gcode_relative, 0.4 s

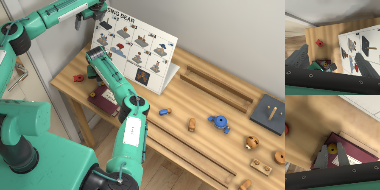R 652 139 39, 1 0 -100, 46 -89 0, 22. L 779 230 288, -6 33 -94, 85 -48 -23, 110. Base. Camera -145 -461 1522, 46 23 -86, 38 -92 -4

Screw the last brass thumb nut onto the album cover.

T1 G91 G1 X0.3 Y4.9 Z0.1 A0.0 B0.0 C0.0 S0.2
T2 G91 G1 X-0.2 Y-0.3 Z0.2
